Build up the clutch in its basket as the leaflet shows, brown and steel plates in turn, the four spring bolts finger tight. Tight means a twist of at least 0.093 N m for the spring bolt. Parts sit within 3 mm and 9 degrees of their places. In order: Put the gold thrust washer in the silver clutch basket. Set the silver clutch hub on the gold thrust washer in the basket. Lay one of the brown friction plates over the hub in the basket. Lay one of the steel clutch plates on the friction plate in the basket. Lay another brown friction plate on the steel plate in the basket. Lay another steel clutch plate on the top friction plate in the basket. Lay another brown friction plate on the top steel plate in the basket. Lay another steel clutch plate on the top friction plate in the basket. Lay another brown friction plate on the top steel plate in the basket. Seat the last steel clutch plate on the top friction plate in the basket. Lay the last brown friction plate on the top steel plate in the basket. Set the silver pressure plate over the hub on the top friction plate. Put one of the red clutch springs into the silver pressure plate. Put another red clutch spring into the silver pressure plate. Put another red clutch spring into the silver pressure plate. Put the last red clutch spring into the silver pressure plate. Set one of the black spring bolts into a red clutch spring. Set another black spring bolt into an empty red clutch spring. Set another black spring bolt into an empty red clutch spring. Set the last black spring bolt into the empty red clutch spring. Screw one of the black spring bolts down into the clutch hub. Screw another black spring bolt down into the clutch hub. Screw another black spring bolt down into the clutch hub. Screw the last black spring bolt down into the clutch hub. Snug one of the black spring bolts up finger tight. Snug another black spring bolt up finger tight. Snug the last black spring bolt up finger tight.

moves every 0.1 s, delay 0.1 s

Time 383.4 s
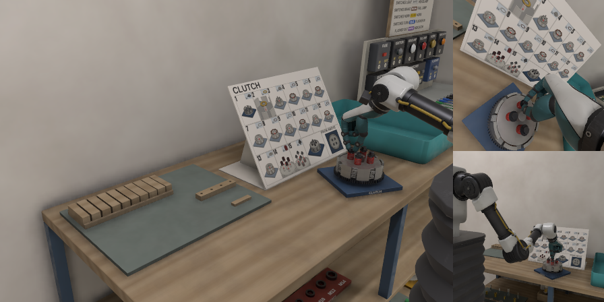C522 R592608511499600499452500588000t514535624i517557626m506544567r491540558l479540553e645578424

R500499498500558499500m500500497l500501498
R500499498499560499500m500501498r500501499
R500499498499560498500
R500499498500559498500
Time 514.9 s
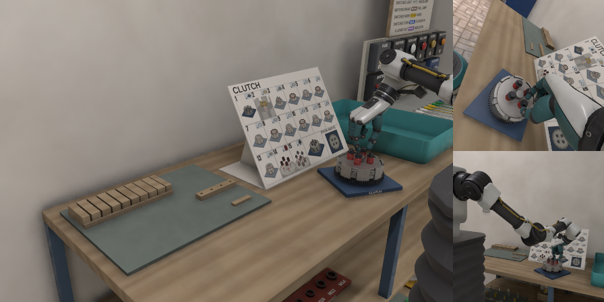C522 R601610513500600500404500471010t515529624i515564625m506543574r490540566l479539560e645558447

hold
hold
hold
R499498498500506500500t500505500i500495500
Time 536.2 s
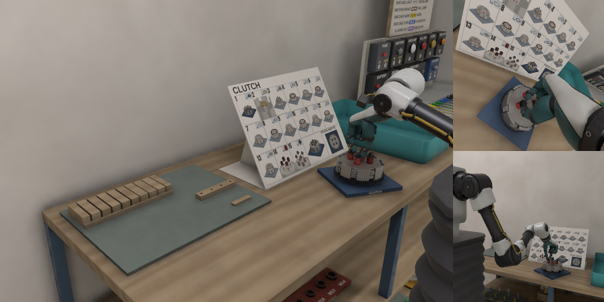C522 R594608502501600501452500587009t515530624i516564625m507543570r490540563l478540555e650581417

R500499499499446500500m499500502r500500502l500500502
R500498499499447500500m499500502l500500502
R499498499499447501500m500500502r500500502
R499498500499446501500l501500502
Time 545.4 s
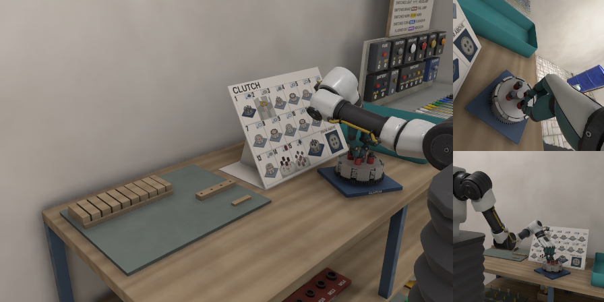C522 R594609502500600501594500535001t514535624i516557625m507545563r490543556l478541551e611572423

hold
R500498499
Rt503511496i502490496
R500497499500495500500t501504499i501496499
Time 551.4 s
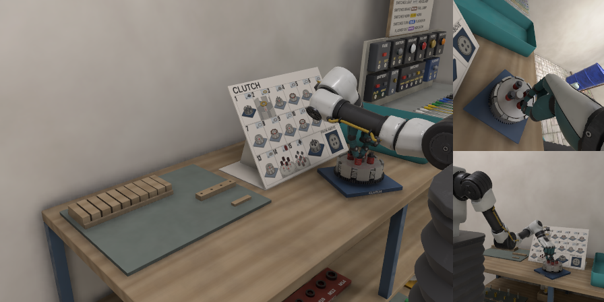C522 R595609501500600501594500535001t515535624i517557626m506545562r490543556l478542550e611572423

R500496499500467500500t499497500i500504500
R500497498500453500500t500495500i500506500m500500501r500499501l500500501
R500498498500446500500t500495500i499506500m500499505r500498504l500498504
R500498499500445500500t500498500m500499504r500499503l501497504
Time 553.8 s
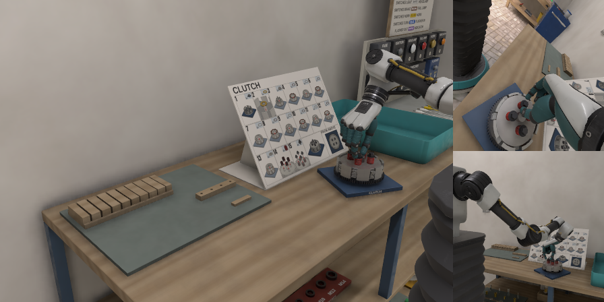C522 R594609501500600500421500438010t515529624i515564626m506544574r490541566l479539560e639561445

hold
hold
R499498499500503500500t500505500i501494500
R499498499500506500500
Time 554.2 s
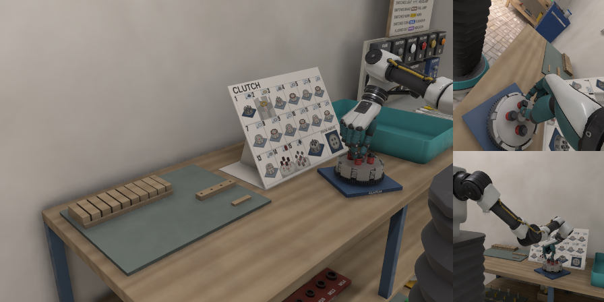C522 R594609501500600500421500438010t515529624i515564626m506544574r490541566l479539560e639561445

Rt500505500i501494500
R500498498500504500500t499500500i500494500
R500498499500512500500t500499500i500494500
R500498499500524500500t500502499i500496499
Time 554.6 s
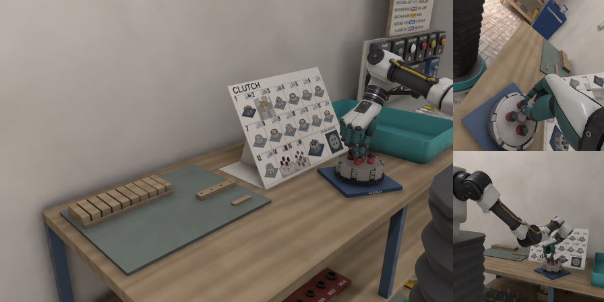C522 R594609501500600500418500443003t515533625i516558626m506544574r490541566l479539560e640562445

R501499499500538500500t501509497i501494497m500500499r500500499l500500499
R501499499501548500500t501515496i502489495m500500497r500500497l500500497
R501498499501552500500t502517495i502486494l501500497
R500498499501553501500t503515496m500500497r500500497
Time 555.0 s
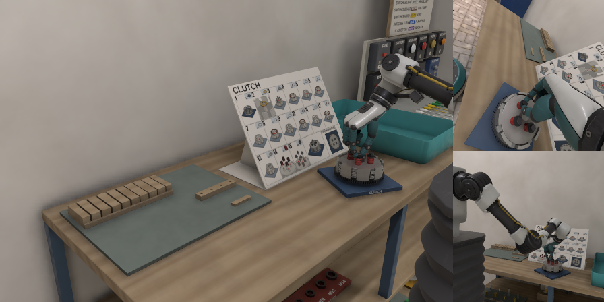C522 R594609501501600500402501478002t514533624i516556626m506544574r490541566l479539559e653567438

R500498499500553501500m500500497r500500497l501501497
R499498499500554501500i503485494m500500497
R499498499501555500500m500500497r500500497l500500498
R500498499501555500500m500500497r500500497l500500498
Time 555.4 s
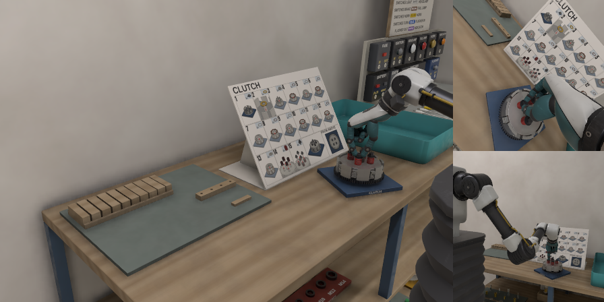C522 R594609502500600499418500557000t514535624i516556625m507544569r490541561l479540555e659575425

R500498499501555499500
R499498499500556499500m500500497r500501497l500501498
R499498498500558499500
R499498498500558499500t504514495m500500497l500501499
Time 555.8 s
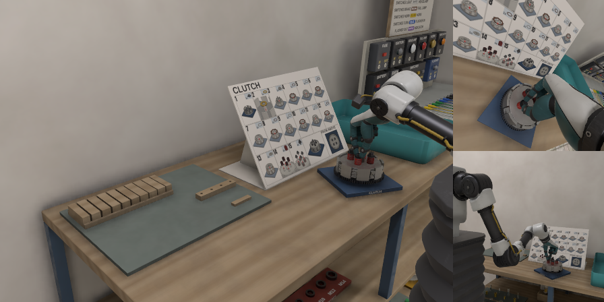C522 R594609502499600500481500598000t514535624i517556625m507544566r490541558l479540553e642583414

R499498498500558499500m500501498r499501499l500501499
R499498498500557499500
R499498499500557499500
R499498498500558499500
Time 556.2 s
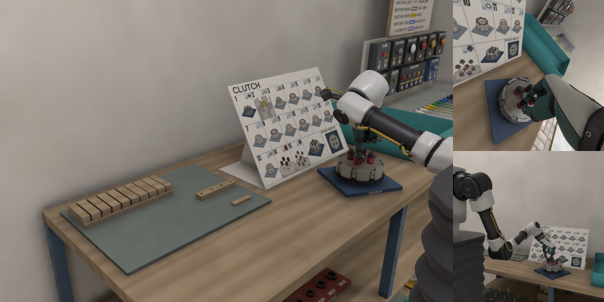C522 R594609502498600500557501582001t514535624i517556625m507545563r490542556l478541551e622580414

R499498498500546499500
R499498498499525499500
R499498499499508499500
hold
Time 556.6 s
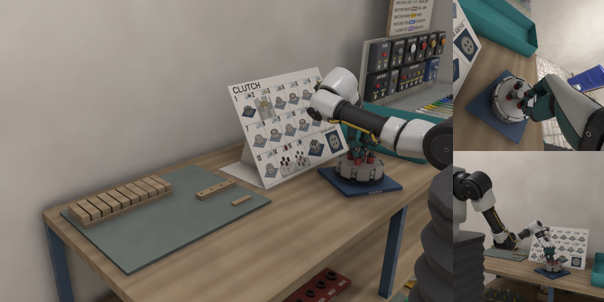C522 R594609502500600501594500535001t514535624i517556625m507545563r490542556l478541551e611572423

Rt505514496i501486495r500501499l500501500
hold
hold
hold
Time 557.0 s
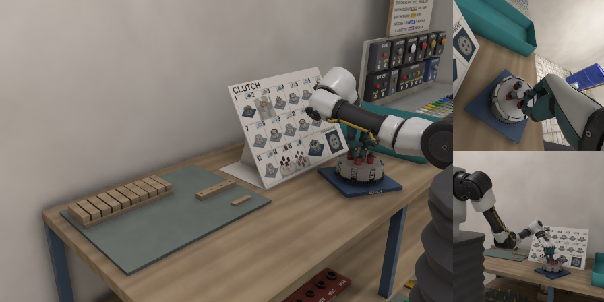C522 R594609502500600500594500534001t515535624i516556626m507545563r490543556l478542551e611571424

hold
hold
R499497499500495500500t502507498i501493498
R499496499500486500500t499500500i500500501
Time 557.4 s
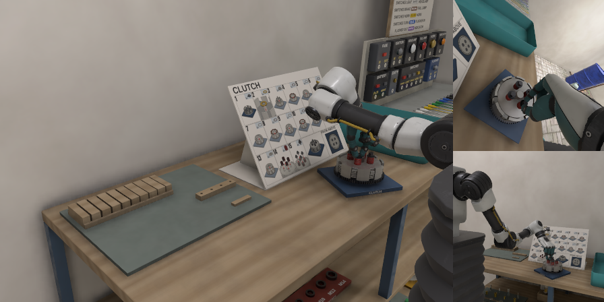C522 R594609502500600500594500535001t515535624i516557626m507545563r490543556l478542551e610571424

R500496499500470501500t500498500i500502500
R500497499500455501500t500496500i500503499
R501498499501447500500t500493500i499506498m500500502r500499502l500499501
R500498499501445500500i499507499m500501504r500497503l501498505
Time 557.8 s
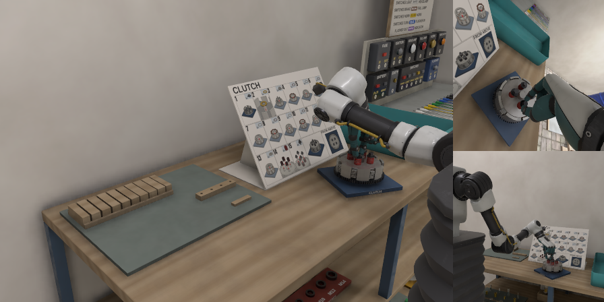C522 R594609502499600500575501567005t515533624i516560626m507545563r490543556l478542551e617577418

R500498499501445500500t500498500i499504500m500500505r500498506l500499503
R500498499500445500500t500501500i500501500m500498507r500499504l501498505
R499499499500445500500i500499500l501499504
R499499500500445500500r500500502
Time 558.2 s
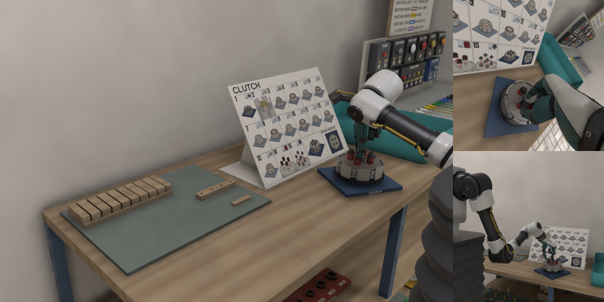C522 R594608502500600500507500600012t515528624i515566625m507544569r490540561l478540555e634583413

R499499499500445501500i500499500m499500502r500500502
R499498499500445501500m499500502r500500502l500500502
R499498499500445501500m500500502r500500502
R500498499499445500500r500500502
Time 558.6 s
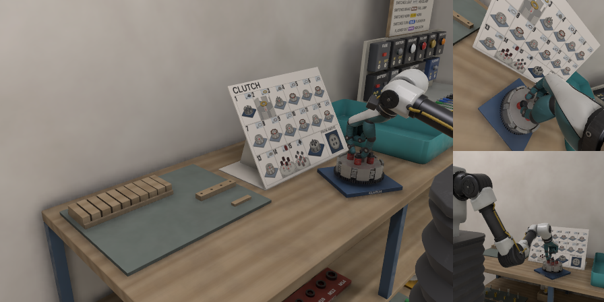C522 R594609502501600500444500583010t515529624i515565625m506543572r490540563l479539558e654579420

R500498499499447500500m500501501r500500502
R499498499499447501500
R499499499499447501500
R500499499499446500500
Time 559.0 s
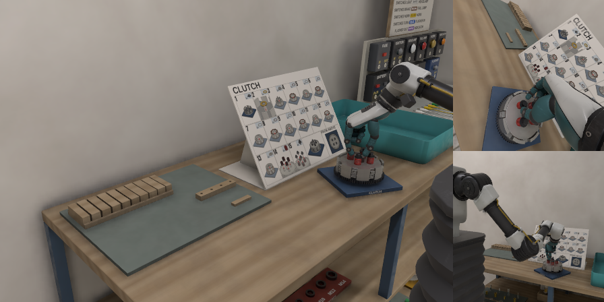C522 R593609502501600501401501512010t515529624i515565625m506544574r490540566l478539560e658570433

R500499499499449500500
R499499498499457500500
R500499498499473500500
R500498497
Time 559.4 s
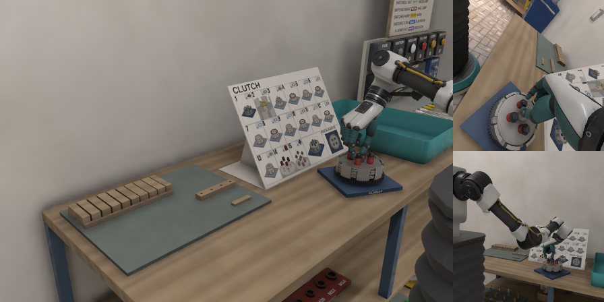C522 R593609502500600501415500447010t515529624i515565625m506544574r490540566l478539560e642562444

hold
hold
hold
hold
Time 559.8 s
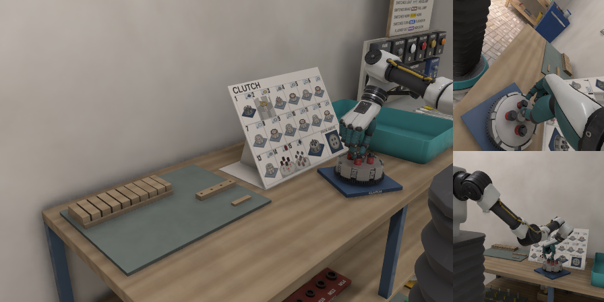C522 R594609501500600500421500438010t515529624i515565625m506544574r490540566l478539560e638561445

hold
R500498499500507500500t500505500i500496500
R501497499500514500500
R502498498500512500500t500505500i500495500
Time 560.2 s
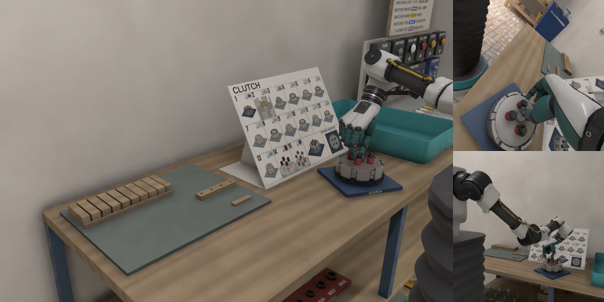C522 R593609502500600500419500441009t515530624i515564625m506544574r490540566l478539560e639561445

R501498498500507500500t500505500i500495500
R500498498500512500500t500505500i500495500
R499498499500524500500t500501500i500498500
R500499499500537500500t501506498i501495498m500500499r500500499l500500499
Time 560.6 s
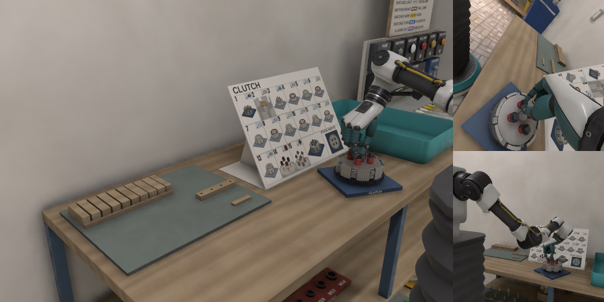C522 R594609502500600500411500455002t515535625i516559626m506544574r490540566l478539560e644563443

R500499499500547500500t502512496i502490496m500500497r500500497l501500497
R500498498500552500500t502516494i502486494
R500498498501553501500i502487495m500500497r500500497l501501497
R500498498501554501500i503486495m500500497r500500497l501500498
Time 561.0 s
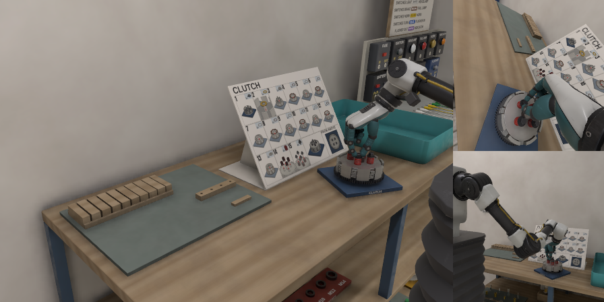C522 R594609502501600499401501513000t514536624i516558625m506544572r490540564l479539557e658570434

R499498499501554500500t503514495i502486495m500500497l500500498
R499498499500556500500m500500497r500500497l500500498
R500498499500556500500
R500498499500557499500t504515495m500500497r500501497l500501498
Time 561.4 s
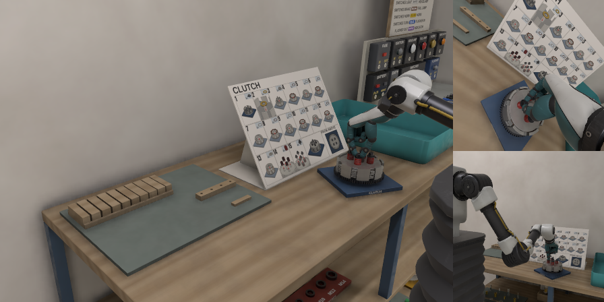C522 R594609502499600500437500577000t514536624i516558625m506544568r490540560l479540555e655579420

R500498499500556499500
R499498499500557499500m500500497r500501498l500501498
R500498499500556499500
R499498499500556498500m500501497r500501499l500501498
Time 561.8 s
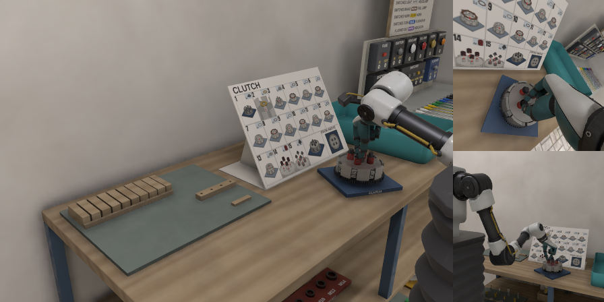C522 R594609502498600500509500600000t515536624i516558625m506544565r490541558l478541552e635583412

R499498499499556498500
R499498499499557499500
R500497499499555499500r499501499
R500497498499539499500
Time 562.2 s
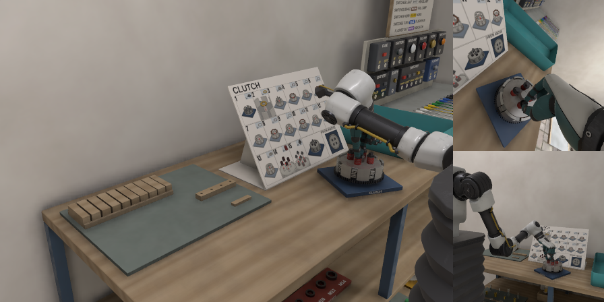C522 R594609502498600501577501564001t514536624i516557625m506545563r490542557l478542551e617577418

R500497498499518499500
hold
hold
hold
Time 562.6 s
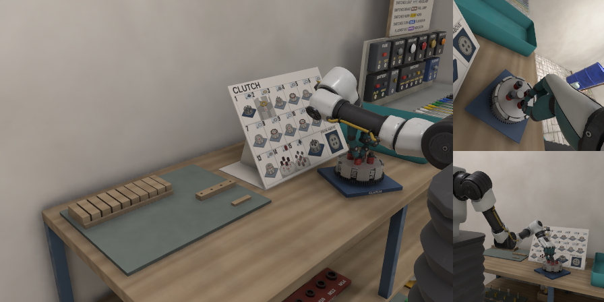C522 R594609502499600501594500534001t514536624i516557625m506545563r490542556l478542551e611572423

R499496499500494499500t502510497i501492497
R499495499500486499500t500502499i500498499
R500496499500470500500t500498500i500501500
R500496499500455501500t500496500i500503500
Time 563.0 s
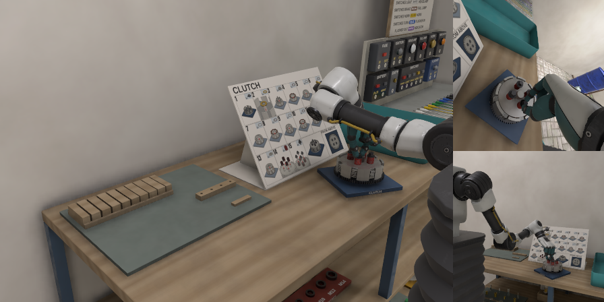C522 R594609502500600500591500542002t514535624i516558625m506545562r490542556l478542551e612573422

R501498498500446500500t500494500i499505500m500500501r500500501l500500501
R500498499501445500500t500495500i499506500m500499505r500500503l500498504
R500499499501445500500t500497500i499503500m500497506r500499504l501497504
R500499499500446500500t501500500m500499504r500498507l500499504
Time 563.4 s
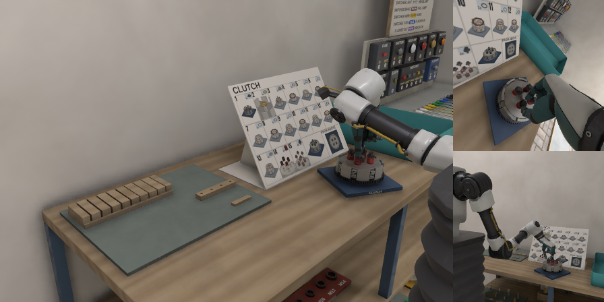C522 R594608502500600500552500585008t514530624i515562625m506545563r490542557l478542551e625581413

R499499499500445500500m500498504l501500502
R499499500500445500500m500499504r500501503l501500502
R499499499500445501500r500500502l501500502
R499499499499445501500m500500502r500500502
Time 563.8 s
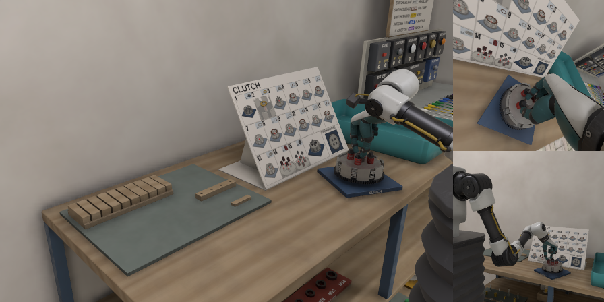C522 R594608502501600500469500595009t515529624i515564625m507542570r490541564l478540556e645582415

R499498498499445501500m500501502l500500502
R499498499499445501500
R499498499499446501500
R499498499499448501500m499501501l500500501
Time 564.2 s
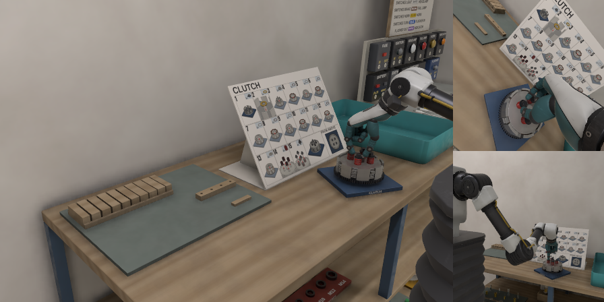C522 R594608502501600501412500547009t515530624i515564625m507542573r490541566l478540558e660574427

R499499499499447500500
R499499499499446500500m500501501
R499499498499450500500
R499499498499457500500
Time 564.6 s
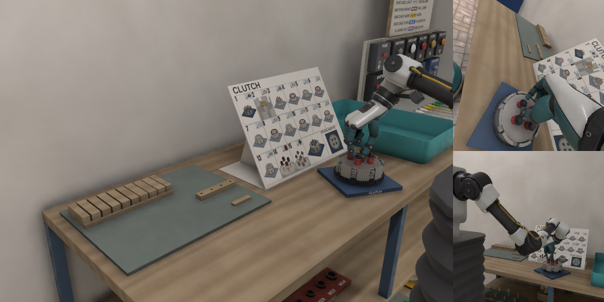C522 R594609502501600501403501475009t515530624i515564625m506543574r490540566l478540559e651566439

R499499497499472500500
hold
hold
hold
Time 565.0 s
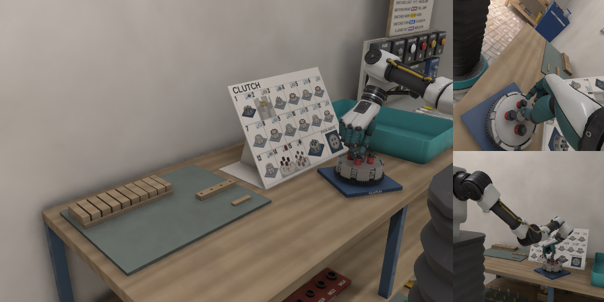C522 R593609502500600500421500439009t515530624i515564625m507544574r490540566l478540559e638561445

R500498498500500500500
hold
hold
R500498498500504500500t500504500i500496500
